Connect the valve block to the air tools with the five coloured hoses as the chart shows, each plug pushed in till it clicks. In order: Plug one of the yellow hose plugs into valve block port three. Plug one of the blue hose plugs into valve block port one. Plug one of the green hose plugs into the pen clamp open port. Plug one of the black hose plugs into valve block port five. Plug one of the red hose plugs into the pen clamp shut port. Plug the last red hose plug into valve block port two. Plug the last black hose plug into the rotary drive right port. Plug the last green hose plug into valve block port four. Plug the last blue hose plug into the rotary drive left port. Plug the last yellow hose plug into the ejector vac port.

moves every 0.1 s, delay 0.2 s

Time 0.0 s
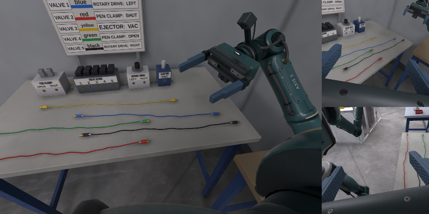C542 R520545323413523457454488588110e600582299 L412535277562523575576506435110e390593212 E476542

hold
B501501500
B502504501
B504508501
B506512502
B509515502
B511518503
B513522503
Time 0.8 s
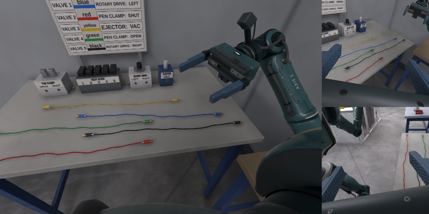C542 R520545323413523457454488588110e599582299 L412535277562523575576506435110e389593212 E476542

B514526504
B516528504
B517531505
B518533505
B519535505
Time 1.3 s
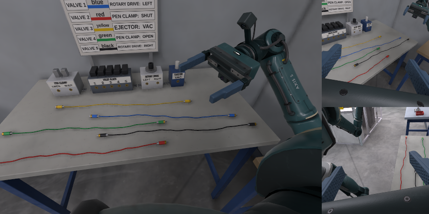C542 R520545323413523457454488588110e598582299 L412535277562523575576506435110e388593212 E476542

B521536505
B522538506
B522538506
B522539506
B522539506
